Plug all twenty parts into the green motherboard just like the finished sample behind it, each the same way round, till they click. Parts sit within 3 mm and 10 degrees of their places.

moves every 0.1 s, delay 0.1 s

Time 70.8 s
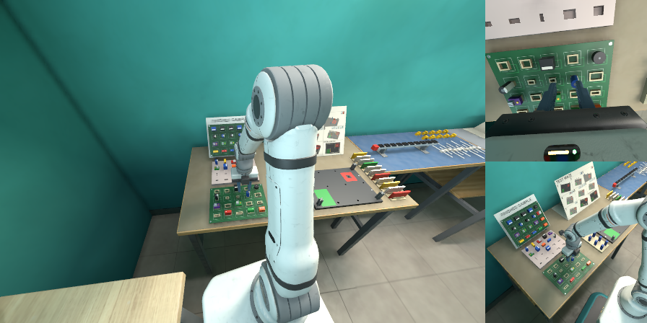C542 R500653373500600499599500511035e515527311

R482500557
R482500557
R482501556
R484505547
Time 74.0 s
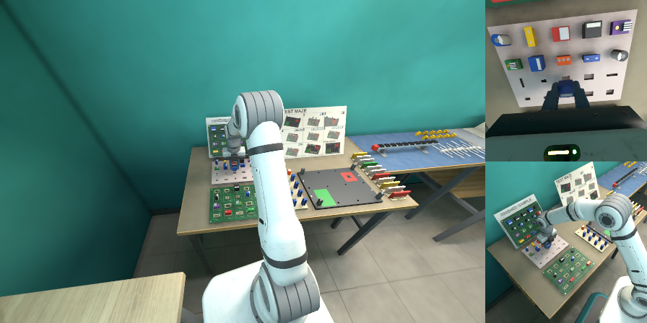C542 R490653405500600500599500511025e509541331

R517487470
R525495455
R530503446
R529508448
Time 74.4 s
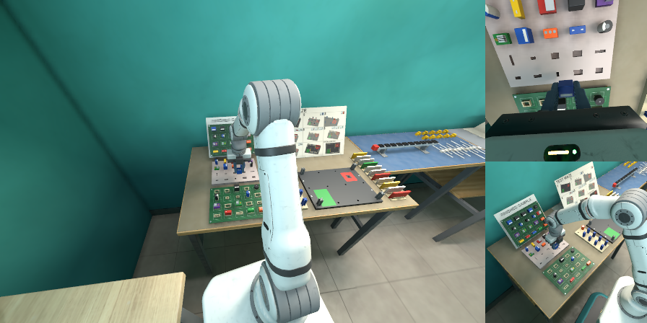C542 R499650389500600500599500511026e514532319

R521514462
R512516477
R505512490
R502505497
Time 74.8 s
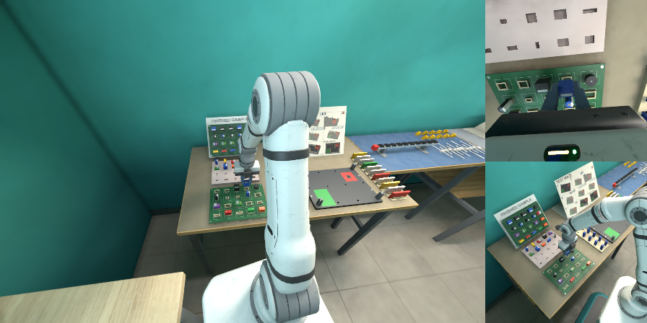C542 R505656377500600500599500511025e516529315

hold
hold
R500507500
R500513500
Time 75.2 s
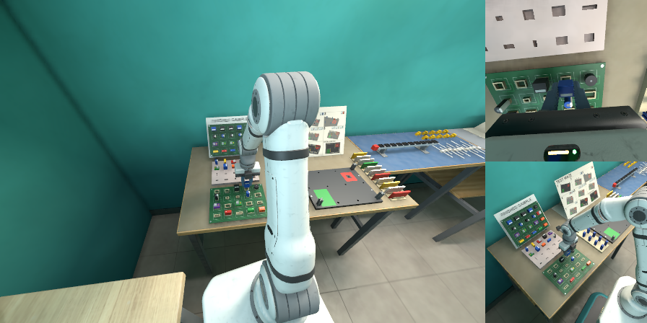C542 R506657378500600500599500511025e516530316

R501515501
R501511501
R501510499
R501512498
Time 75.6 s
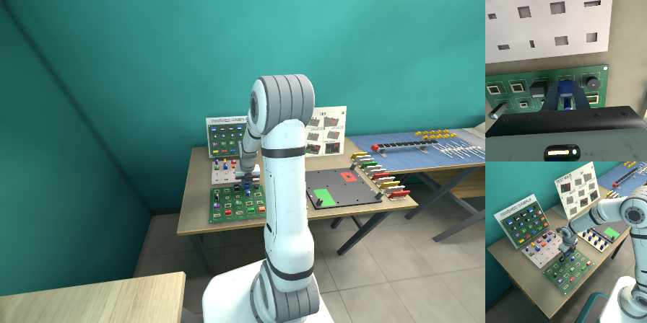C542 R506661378500600500599500510025e516531319

R499511499
R499509500
R499505500
R500500500
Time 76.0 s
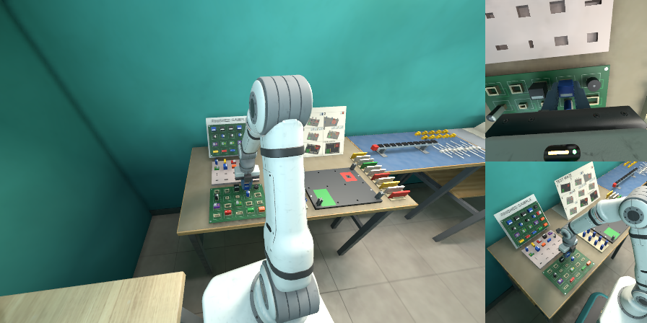C542 R505661378500600500599500511025e515531319

R500499500
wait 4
R500498500
hold
hold
R500498500500500500510
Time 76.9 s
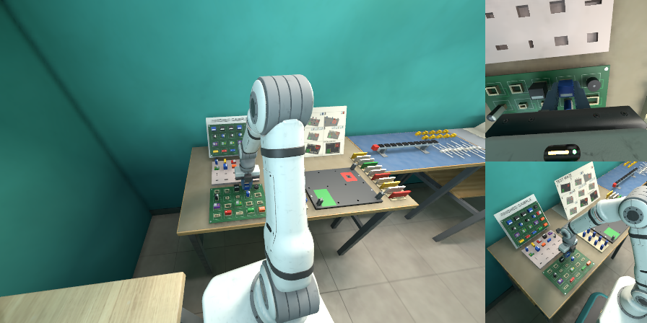C542 R506661377500600500599500511025e516531319

R500498500500500500507
hold
hold
hold
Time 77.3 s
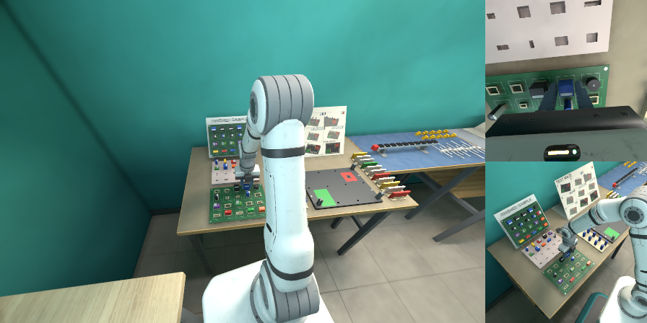C542 R505661378500600500599500511032e516531319

hold
hold
hold
R500501500
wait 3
R501494499
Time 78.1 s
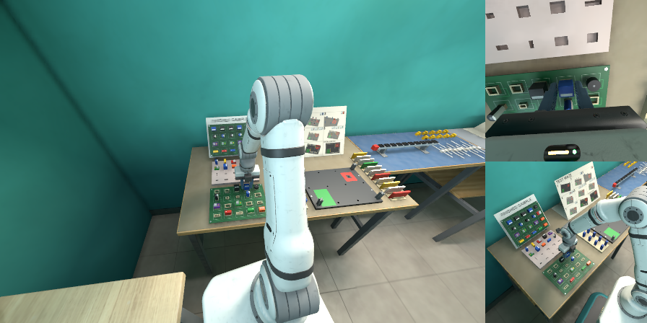C542 R505661378500600500599500511032e515531319

R500489499
R500482500
R499480503500500500505
R499486514
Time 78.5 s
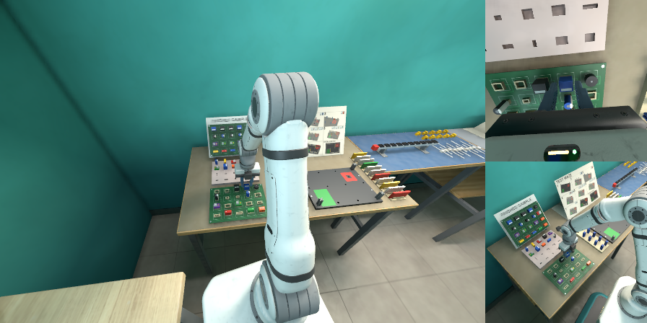C542 R505655378500600500599500511033e516529315

R497494528
R494500546500500500500
R492500558
R492501563
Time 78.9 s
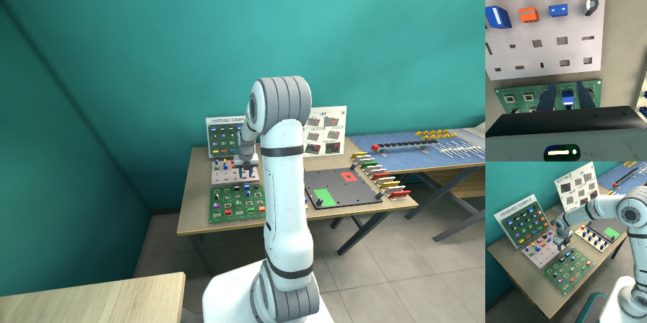C542 R504653395500600500599500511037e515535325

R493501562
R494505551
R496508538
R498507521
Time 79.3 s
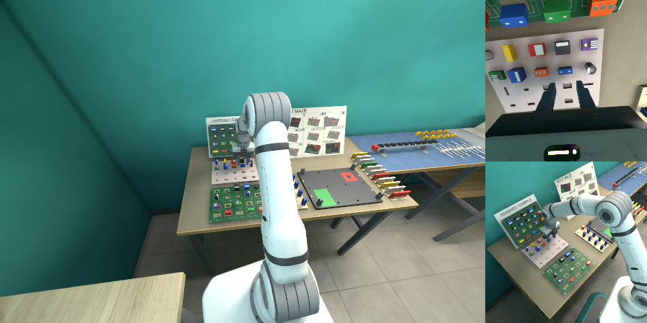C542 R501655416500600499599500511037e513547339

hold
hold
hold
R500507500
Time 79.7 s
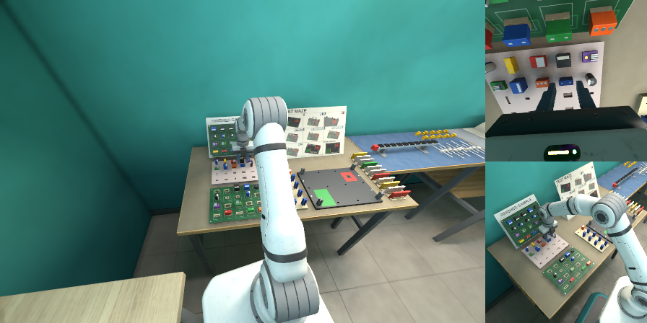C542 R501656418500600500599500511037e513548340

R500514500
R500517500
R500514500
R500508500
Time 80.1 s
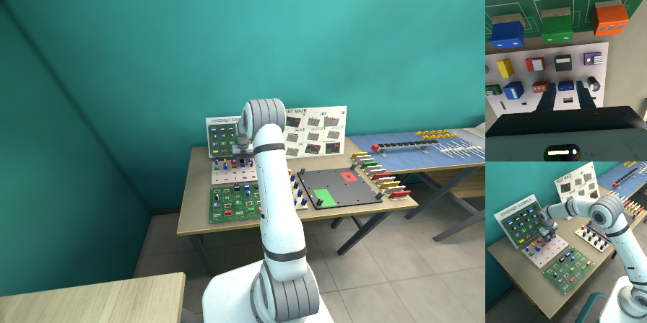C542 R501662418500600500599500511037e512551343

hold
hold
R500499500500500500463
hold
hold
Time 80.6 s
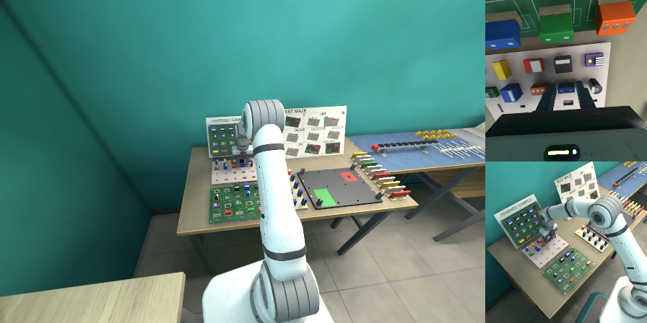C542 R501663419500600500599500511031e512551343

hold
hold
hold
R500494499
R500488499
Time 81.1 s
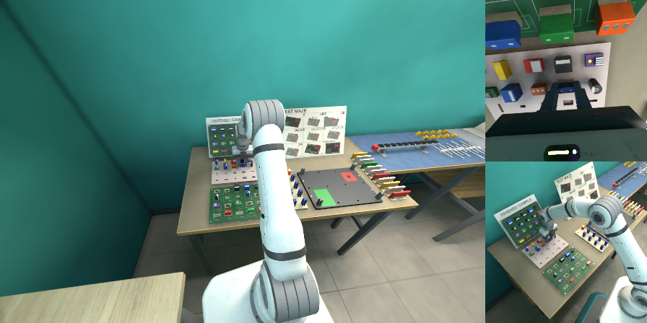C542 R501662418500600500599500511028e512551342

R500481500
R500477498
R500476486
R499478469
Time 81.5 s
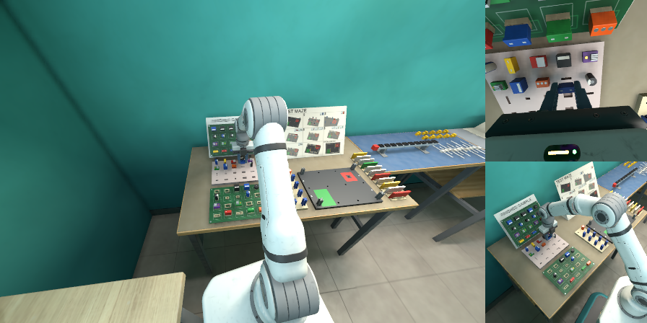C542 R501653416500600500599500510028e513546338

R497486452
R497495441
R497499435
R497499434
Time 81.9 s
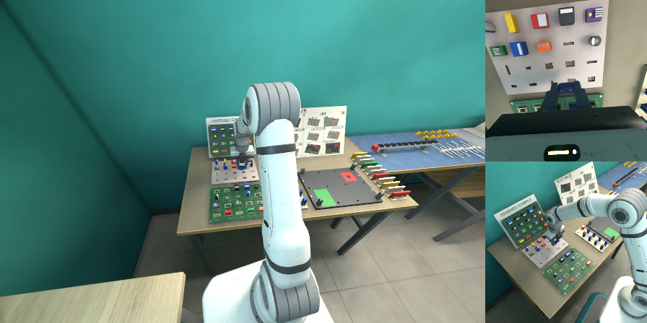C542 R500650394500600500599500511028e514533322

R497500434
R497500435
R497500435
R497500435
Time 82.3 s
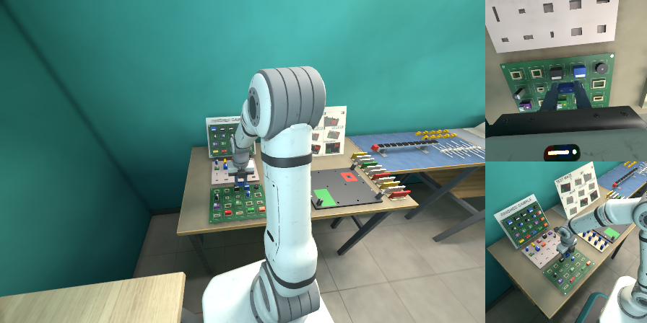C542 R498650366500600500599500511028e515524304

R497504441
R498508450
R499514466
R499517480
